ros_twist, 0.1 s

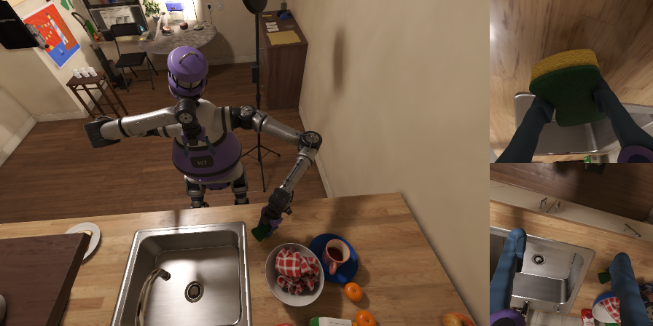R 305 47 335, 0 0 -100, 0 100 0, 100. L 541 292 55, 18 -29 -94, 85 53 0, 37. Camera 925 241 1004, -63 -1 -78, 6 100 -6

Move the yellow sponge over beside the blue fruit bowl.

right_twist: {linear: {x: 0.000, y: 0.000, z: 0.000}, angular: {x: 0.00, y: 0.00, z: 0.00}}
right_gripper: {position: 0.100}
left_twist: {linear: {x: 0.109, y: -0.064, z: 0.003}, angular: {x: 0.00, y: 0.02, z: 0.98}}
left_gripper: {position: 0.035}
